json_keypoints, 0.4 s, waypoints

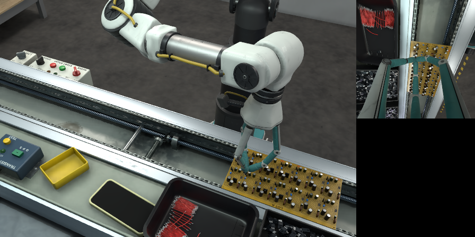R 441 132 81, 12 0 -99, -91 40 -11, 1, tips 0 -6 198, 7 4 199, -5 3 199. Base. Camera 954 185 730, -65 -29 -71, -41 91 0
{"arm": {"points": [427.1, 132.2, 200.1, 450.8, 127.6, 82.1, 432.0, 135.8, 79.8], "thumb": [0.0, -6.3, 198.5], "index": [6.7, 3.6, 198.8], "middle": [-5.4, 3.2, 198.6]}, "base": [0.0, 0.0, 0.000]}

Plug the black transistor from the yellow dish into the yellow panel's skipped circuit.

{"arm": {"points": [421.6, 153.0, 170.3, 446.5, 147.5, 52.6, 429.8, 158.2, 50.3], "thumb": [0.0, -2.8, 197.4], "index": [1.2, 0.2, 196.7], "middle": [-1.0, 1.0, 196.7]}, "base": [0.0, 0.2, 0.000]}
